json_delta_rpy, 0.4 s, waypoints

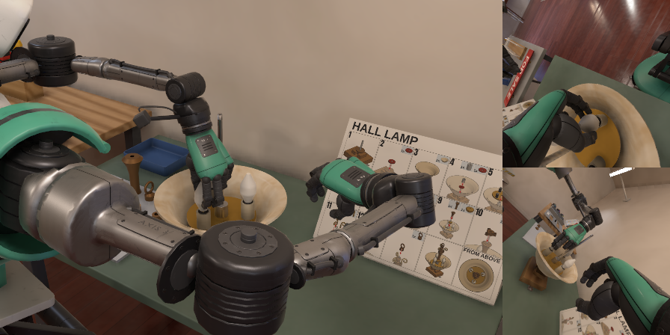R 491 -340 991, 34 47 -81, 0 87 50, 28, tips 15 25 124, 24 68 125, 6 69 125, -10 40 66, -21 39 60. L 434 -76 921, 17 25 -95, 21 93 29, 29, tips 15 -25 124, 24 -70 126, 6 -68 124, -10 -40 64, -21 -39 57. Base. Camera -200 -813 1504, 64 61 -47, 69 -72 1

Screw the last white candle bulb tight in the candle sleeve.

{"right": {"position": {"x": -0.3, "y": 0.5, "z": 0.5}, "grip": 0.30, "thumb": {"thumb_x": 0.1, "thumb_y": -0.2, "thumb_z": 0.0}, "index": {"index_x": 0.0, "index_y": -0.4, "index_z": 0.0}, "middle": {"middle_x": 0.0, "middle_y": 0.1, "middle_z": 0.0}, "ring": {"ring_x": 0.0, "ring_y": 0.0, "ring_z": -0.1}, "little": {"little_x": 0.2, "little_y": -0.1, "little_z": 0.1}}, "left": {"position": {"x": -0.8, "y": 0.5, "z": -1.0}, "rotation": {"roll": 4.0, "pitch": 1.2, "yaw": -49.4}, "grip": 0.15, "thumb": {"thumb_x": 0.8, "thumb_y": -9.7, "thumb_z": -2.0}, "index": {"index_x": 0.0, "index_y": 6.2, "index_z": -1.0}, "middle": {"middle_x": -0.1, "middle_y": 2.2, "middle_z": -0.2}, "ring": {"ring_x": 0.1, "ring_y": 0.0, "ring_z": -4.7}, "little": {"little_x": 0.2, "little_y": -0.6, "little_z": -3.4}}, "base": {"forward": -0.2, "left": 0.1, "turn_left": 0.0}}
